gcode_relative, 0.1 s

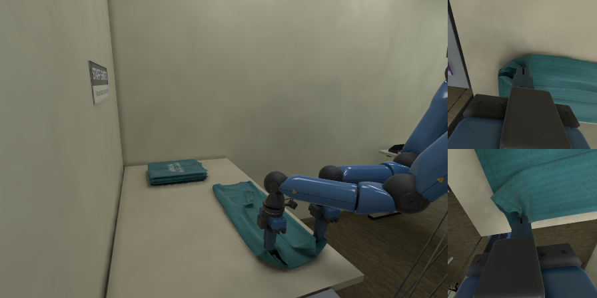R 442 96 60, 3 4 -100, 74 -67 0, 2. L 581 248 60, 1 2 -100, 74 -67 0, 2. Base. Camera 416 899 571, 45 -85 -27, -88 -47 3

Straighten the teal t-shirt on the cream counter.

T1 G91 G1 X0.1 Y-1.0 Z0.6 A0.0 B0.0 C0.0 S4.6
T2 G91 G1 X0.8 Y-0.3 Z1.1 A0.0 B0.0 C0.0 S4.8
